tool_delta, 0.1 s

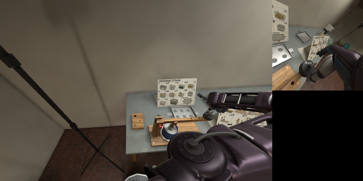R 488 489 343, 12 99 3, 93 -12 35, 72, tips 13 -3 104, 19 80 107, 5 82 105, -8 34 55, -18 33 49. Base. Head -38 42. Camera 810, 0 67 74, 100 0 0

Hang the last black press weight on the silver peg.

R499503480t500500500i500504498m500500500r500500501l500500499 B500500500 E500500
